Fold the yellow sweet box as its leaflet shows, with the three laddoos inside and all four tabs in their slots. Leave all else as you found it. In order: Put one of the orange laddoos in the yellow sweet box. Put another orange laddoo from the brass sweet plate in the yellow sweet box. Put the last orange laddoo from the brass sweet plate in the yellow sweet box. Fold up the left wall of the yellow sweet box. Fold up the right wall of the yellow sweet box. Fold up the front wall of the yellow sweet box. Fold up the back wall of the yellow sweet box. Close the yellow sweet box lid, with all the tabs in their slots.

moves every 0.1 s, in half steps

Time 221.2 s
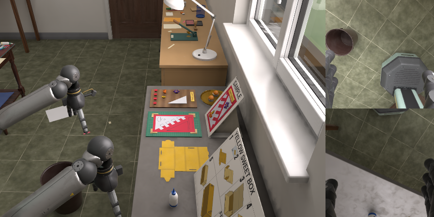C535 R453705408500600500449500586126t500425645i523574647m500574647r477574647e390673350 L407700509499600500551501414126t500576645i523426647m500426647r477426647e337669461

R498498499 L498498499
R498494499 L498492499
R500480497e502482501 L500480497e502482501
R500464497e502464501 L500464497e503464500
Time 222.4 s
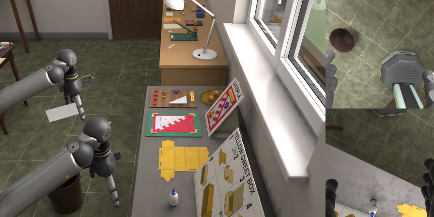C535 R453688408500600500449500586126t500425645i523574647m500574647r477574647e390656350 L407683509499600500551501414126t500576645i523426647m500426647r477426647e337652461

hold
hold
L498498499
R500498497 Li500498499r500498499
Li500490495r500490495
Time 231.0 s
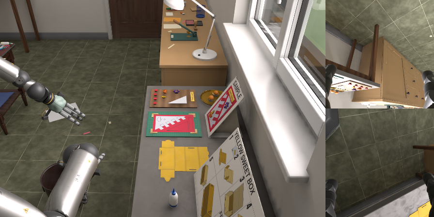C535 R431713433496592538520464591126t500424645i523603629m500574647r477603629e442635330 L385716547542581542429501570126t500576645i523397629m500426647r477397629e300602512

R492536423480526527500e524476486
R493532424480526527500e523478488
R495524431481526523500e519480490
R499518436482522519500e515482492
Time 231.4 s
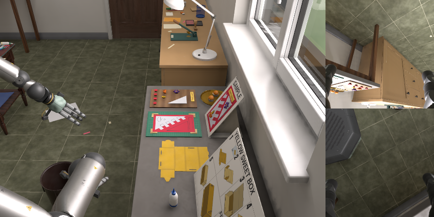C535 R429721417484595526544483588126t500424645i523603629m500574647r477603629e447630327 L385716547542581542429501570126t500576645i523397629m500426647r477397629e300602512

R498514443483520517500e512484495
R500512453486518514500e511486496
R500508463488514511500e507492498
R498504475492508506500e506494500
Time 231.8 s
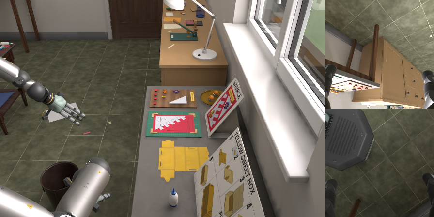C535 R429723407477596518556498583126t500424645i523603629m500574647r477603629e449627325 L385716547542581542429501570126t500576645i523397629m500426647r477397629e300602512

R499502486
hold
R500498497500500500500
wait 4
R498498496
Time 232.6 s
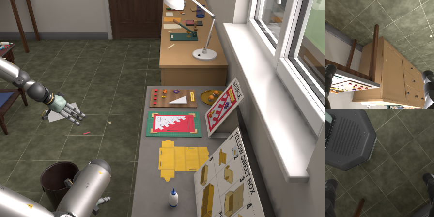C535 R429724405476596517558500582126t500424645i523603629m500574647r477603629e449626324 L385716547542581542429501570126t500576645i523397629m500426647r477397629e300602512

hold
hold
hold
B502501499
B506505496
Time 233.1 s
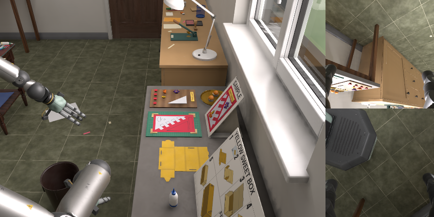C535 R429724405476596517558500582126t500424645i523603629m500574647r477603629e449626324 L385715547542581542429501570126t500576645i523397629m500426647r477397629e301602512

B511510493
B517514489
B524518485
B530523482
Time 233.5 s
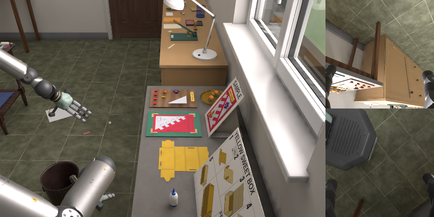C535 R433724410477596518560500580126t500424645i523603629m500574647r477603629e451626329 L394715554543581540431501572126t500576645i523397629m500426647r477397629e308602522

B534527479
B538530476
B542533473
B547536471
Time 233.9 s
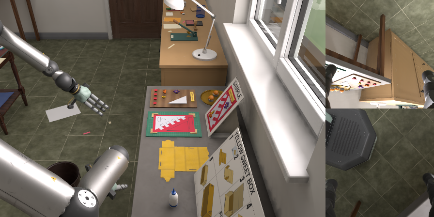C535 R443724423478596519566500575126t500424645i523603629m500574647r477603629e455626341 L414715569546581537436501577126t500576645i523397629m500426647r477397629e327602543

B550539469
B552540467
B556542465
B556542465
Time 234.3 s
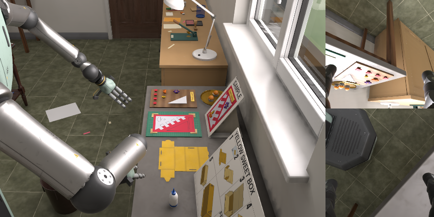C535 R459724439480596521573500568126t500424645i523603629m500574647r477603629e463626355 L445716587550581532444501583126t500576645i523397629m500426647r477397629e355602570

B557544465
B556543465
B556543465
B556543465
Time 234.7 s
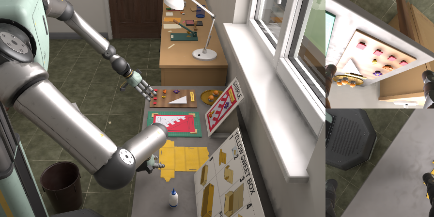C535 R475724452482596523579500561126t500424645i523603629m500574647r477603629e472626370 L475716601552581527452501588126t500576645i523397629m500426647r477397629e388602595

B554542466
B551539468
B548536470
B544534473
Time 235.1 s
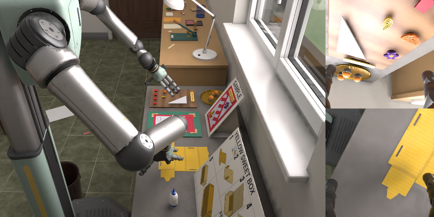C535 R494724465484596525585500553126t500424645i523603629m500574647r477603629e482626383 L509716613555581522462501592126t500576645i523397629m500426647r477397629e421602616

B540531475
B536529477
B530524480
B527521483
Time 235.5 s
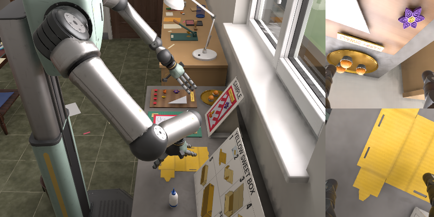C535 R510724474487596526589500546126t500424645i523603629m500574647r477603629e490626392 L536716620556581517469501595126t500576645i523397629m500426647r477397629e445602628

B521516488
B515512491
B508507494
hold
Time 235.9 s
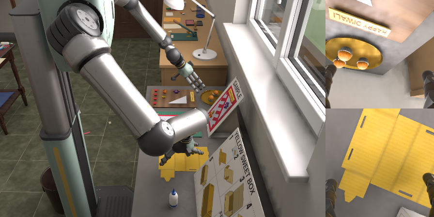C535 R516724477487596526590500543126t500424645i523603629m500574647r477603629e493626396 L547716622557581516472501596126t500576645i523397629m500426647r477397629e455602633

hold
hold
hold
hold
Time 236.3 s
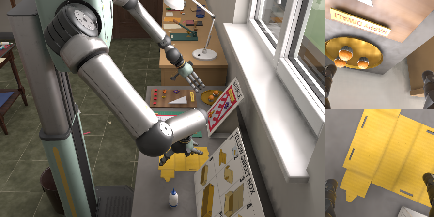C535 R515724476488596526590500543126t500424645i523603629m500574647r477603629e493626396 L546715621557581516472501596126t500576645i523397629m500426647r477397629e456602633

hold
hold
hold
hold
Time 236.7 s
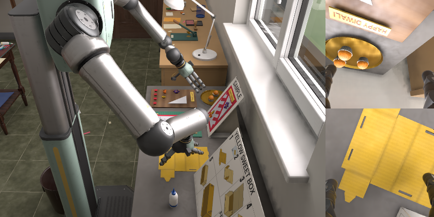C535 R516724477487596526590500543126t500424645i523603629m500574647r477603629e494626396 L547716622557581516472501596126t500576645i523397629m500426647r477397629e456602633

hold
R505506491t500502500m500498500 L506500492t500498500m500502500
R511512483t500505500m500495500 L513502485500502500500t500495500m500505500
R511514481 L515502482501502498500m500505500
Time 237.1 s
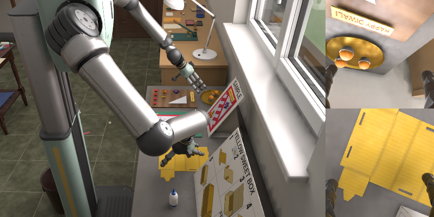C535 R517725475487596526590500543126t500427645i523603629m500571647r477603629e494626396 L548716620557581516473501596126t500573645i523397629m500428647r477397629e457603632

R511516483t500505500m500495500 L514502480t500495500m500505500
R507516488t500507500m500496500 L513502482501502498500t500496500m500504500
R505518491t500509500m500495500 L514502483t500495500m500506500
R502520494t500509500 L515504482500502500500t500493500
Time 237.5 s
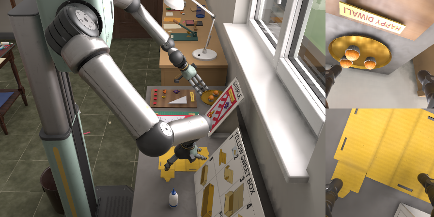C535 R519728473487596526590500543116t500433645i523603629m500566647r477603629e493627396 L551717617558580515474500596117t500568645i523397629m500434647r477397629e459606630

R501522496t500501500m500496500 L517504480498502499500t500491500m500505500
R500522497t500500499m500496499 L515502482500502497500t500491500m500504500
R497522497t500500499 L513502482501502498500t500493500m500505500
R497518497t500502500m500497500 L513502482t500494500m500508500
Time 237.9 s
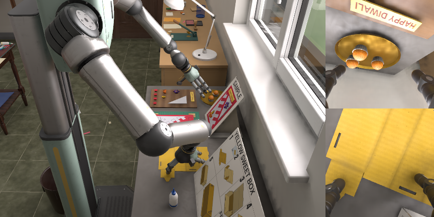C535 R519734472487596526590500543105t500437645i523603629m500560646r477603629e493629398 L555718613559580514475501597100t500558646i523397629m500441647r477397629e461608628

R497512497t500502500m500499500 L513502482501502498500t500494500m500510500
R487510497t500507501i500499501m500488501r500499501 L515504482t500494499m500511500
R474510497t500516502i500496504m500476501r500496504 L517504483500502500500t500494499m500510500
R461510496t500521502i500492506m500467500r500492506 L518502481500502500500t500494500m500504500
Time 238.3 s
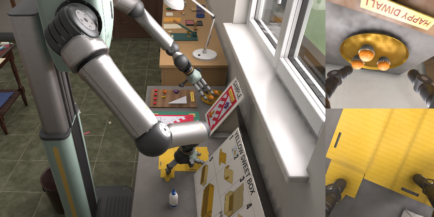C535 R519734472487596526590500543101t500439645i523602629m500558646r477602629e492629398 L558719610559579514476500597084t500553645i523397629m500451647r477397629e464611626

R454510496t500515501i500492506m500477500r500492506 L515502482t500493500m500505500
R448512493t500507501i500494505m500493501r500494505 L513502482501502498500t500493500m500505500
R448514493t500497500i500493505m500508501r500493505 L513502482t500492500m500506500
R448514490t500491500m500513501 L514502483500502497500t500492500m500508500
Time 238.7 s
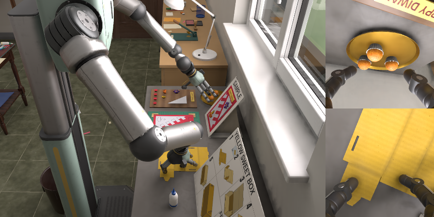C535 R511734471487596526590500543064t500458646i523594637m500539647r477594637e488630394 L562721606560579513478500598070t500545645i523397629m500458647r477397629e466613624

R448516488t500488500m500511501 L514500483t500492500m500505500
R452514486t500488500i500497502m500507500r500497502e481500482 L507500488t500496500m500505500
R461512488t500495499i500512491m500500499r500512491 Lt500496500m500504500
Rt500494499i500512491m500498500r500512491 Lt500497499m500506499
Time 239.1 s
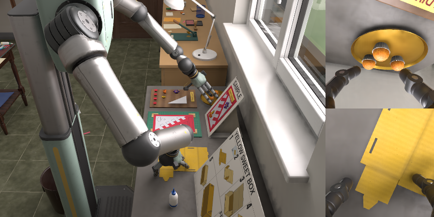C535 R503735469489596527590499543091t500448646i523590639m500556646r477590639e485629390 L564721604561578513478501598058t500539645i523397629m500464647r477397629e468614622

R503498500500500500500t500490498m500501500 Lt500486497i500504504m500520495r500503502
R507498501t500488499i500506495m500501501r500506495 Lt500477494i500506505m500533489r500506505
Rt500493499 Lt500474493i500506505m500534487r500506505
Rt500498500m500501500 Li500506505m500522492r500506505
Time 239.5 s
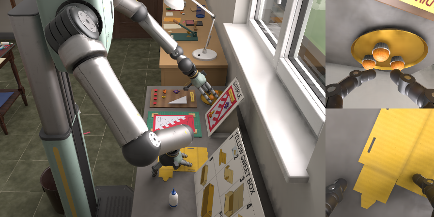C535 R504734469489596527590499543101t500439645i523602630m500557647r477602630e485629390 L564721604561578513479501598011t500521641i523402633m500492638r477402633e467614623

Rt500501500 Lt500490497i500506505m500507498r500506505
Lt500512505i500494495m500476511r500494495
R496500499 Lt500517506i500494495m500472511
R488506498499500502500 Lt500519505i500492493m500472508r500495495
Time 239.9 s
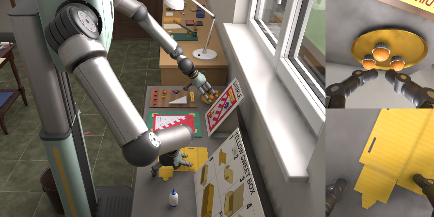C535 R504735469489596527590499543101t500440644i523603629m500558646r477603629e485629390 L564721604561578513478501598019t500520642i523401633m500484644r477401632e467614623

R484508497 L497498500t500515503m500482503r500496497
R486506498500498503500
Rm500496501 Lt500505500m500495500r500497497
Rm500495502 Lr500496497
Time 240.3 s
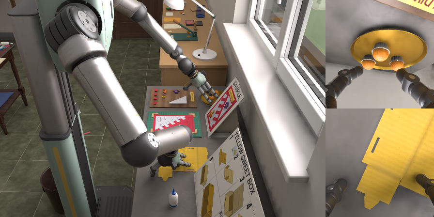C535 R502735469488596527590499543104t500441644i523603629m500562645r477603629e484630389 L564721604561578513478501598050t500535645i523399631m500466647r477400631e467614623

R496506499t500500501m500494502
R496502499m500493502 L501502498500502500500
R496492499t500500501m500493502 L510514501r500499499
R500484500497500503500m500492502 L516526503500504500500
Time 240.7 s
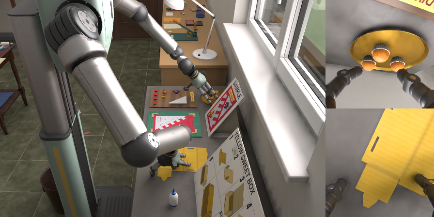C535 R502734469488596527590500543101t500440645i523603629m500558647r477603629e484629389 L565723604561578512479501598052t500535645i523399631m500466647r477397629e468615622

R515476504494504500500m500497501 L516530503
R522478511492504501500m500501500 L513530503500504500500
R531482519490506499500m500503499 L512530502
R542488522490506499500 L512528502
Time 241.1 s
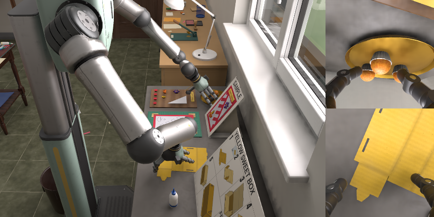C535 R507730472488597522592502540099t500440645i523603629m500556647r477603629e488629393 L569730605561579510482501598052t500536645i523399631m500466647r477397629e472620617

R545492524492506501500 L509522502
R549492528492506501500 L506514502
R552492528490506499500 L501506498
R558492530490506499500 Lt500497500m500503500
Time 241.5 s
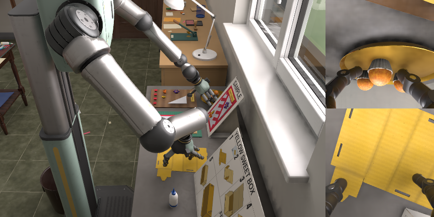C535 R516729477489598517593505536100t500440645i523603629m500558647r477603629e496629404 L571734606561579510482501598052t500536645i523399631m500466647r477397629e474623613

R561494533491504498500 Lt500494500m500506500
R560498534493504499500 Lt500490500m500509500
R554502535e534486568 Lt500488500m500511500
R548506533 L498494499t500497500m500502500
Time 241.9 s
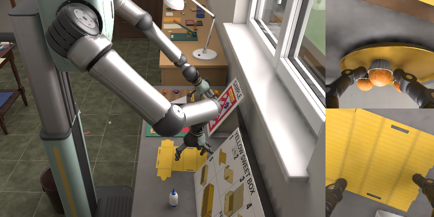C535 R531729485489599511594507532100t500440645i523603629m500558647r477603629e503628419 L570734606561579510482501598037t500528645i523399631m500474647r477397629e473623613

R542506528 L498486499t500495499i500500499m500507499r500503502
R533506523 L497478500t500498500i500498498m500502500r500501500
R527508520 L496472499t500495500m500505500r500499499
R520506517 L495468496t500499500m500501500r500498499
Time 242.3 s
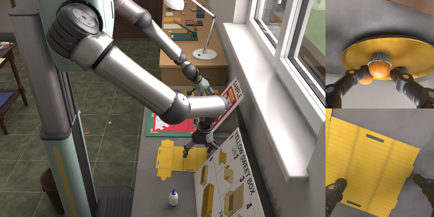C535 R539731491489599511594507532100t500440645i523603629m500558647r477603629e507626430 L570730606561579510482501598028t500524645i523401632m500478646r477399630e472620616

R511502509 L491464495t500496499i500498498m500507498r500501501
L488468495t500498500i500497497m500502500r500500501
L491480498i500498498m500503499r500501501
Lt500501500i500496497m500498501r500498499
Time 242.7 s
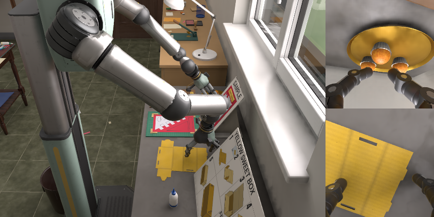C535 R541731492489599511594507533100t500440645i523603629m500558647r477603629e507626433 L569725605561579510482501598022t500521644i523401632m500482646r477399630e470617620

Lt500499500m500501500
Lt500496499i500499499m500506499r500502502
Lt500500501i500498498m500499500r500500499
Lt500502501m500496501
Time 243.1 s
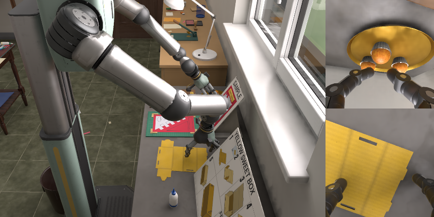C535 R541731492489599511594507533100t500440645i523603629m500558647r477603629e507626433 L569725605561579510482501598017t500520644i523399631m500484645r477399631e470617620

Lt500506500m500491501
Lt500509500m500490501r500496496
Lt500511500m500489500r500496496
Lt500511500m500489500r500496496
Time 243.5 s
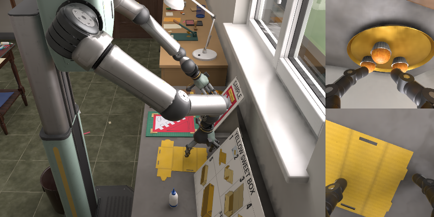C535 R541731492489599511594507533100t500440645i523603629m500558647r477603629e507626432 L569725605561579510482501598036t500527645i523397629m500474647r477401632e470617620

hold
Lt500505500
hold
Lr500496496
L498506499t500501500
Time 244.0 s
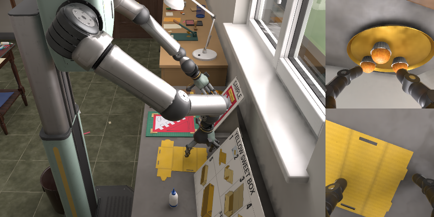C535 R541731492489599511594507532100t500440645i523603629m500558647r477603629e507626432 L569725605561579510482501598051t500535645i523397629m500466647r477401633e470617620

L498516499
L497522497501502498500r500496496
L498520496
L500520497
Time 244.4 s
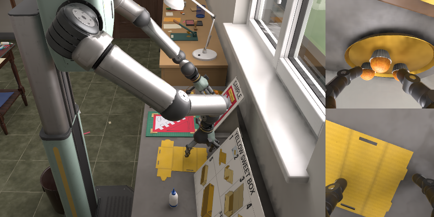C535 R541731492489599511594507533100t500440645i523603629m500558647r477603629e507626432 L569729605562578510483501599051t500535645i523397629m500466647r477402633e471620617

L503518500r500496496
L504516498
L506512500
L503506500
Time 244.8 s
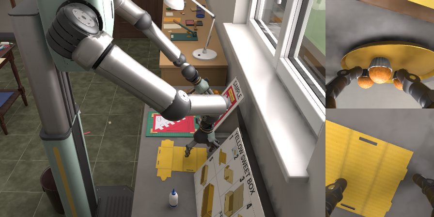C535 R541731492489599511594507533100t500440645i523603629m500558647r477603629e507626432 L570733605562578510483501599051t500535645i523397629m500466647r477402633e473622614

Lr500496496
hold
Lt500497500m500503500r500495496
Lt500494500m500506500
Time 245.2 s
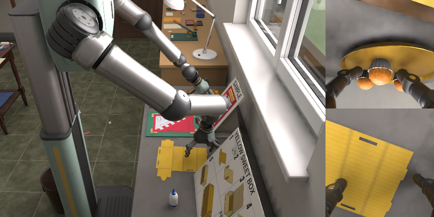C535 R541731492489599511594507533100t500440645i523603629m500558647r477603629e507626432 L570733605562578510483501599050t500534645i523397629m500467647r477401633e473623614

Lt500490500m500509500
Lt500488500m500511500
Lt500498500m500502500
Lt500495499i500504503m500507499r500501500
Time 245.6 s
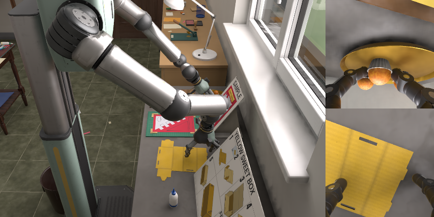C535 R541731492489599511594507532100t500440645i523603629m500558647r477603629e507626432 L570733606562578510483501599033t500526645i523397629m500475647r477398630e473623614

Lt500498500i500501500m500502500r500499499
Lt500495500i500499500m500505500
Lt500498500m500502500
Lt500496499i500501502m500507498r500500499
Li500506505m500508497r500503503
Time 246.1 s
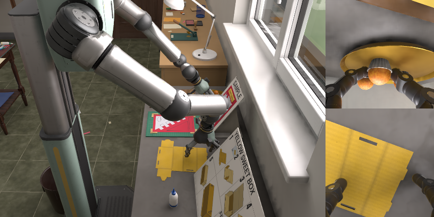C535 R541731492489599511594507533100t500440645i523603629m500558647r477603629e507626432 L570733606562578510483501599030t500524645i523398629m500477647r477400632e473623614

Lt500494498m500509497r500505504
L498494499i500506505r500504503
L498488499i500506505r500503503
L498480499i500507505r500504503
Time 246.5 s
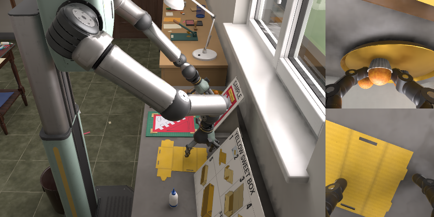C535 R541731492489599511594507533100t500440645i523603629m500558647r477603629e507626432 L570733606562578510483501599028t500524645i523404635m500478646r477405636e472622614

L496472499i500507505m500509498
L494468498
L490464499i500504503
L488470495e499478517
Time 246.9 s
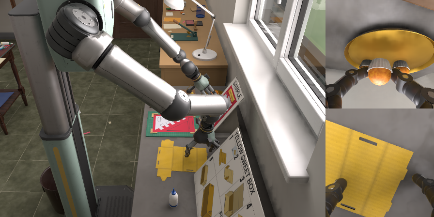C535 R541731492489599511594507533100t500440645i523603629m500558647r477603629e507626432 L569726605562578510483501599028t500524645i523411640m500478646r477411640e470618618

L491482498e504486508
Li500499499e503498500
hold
hold
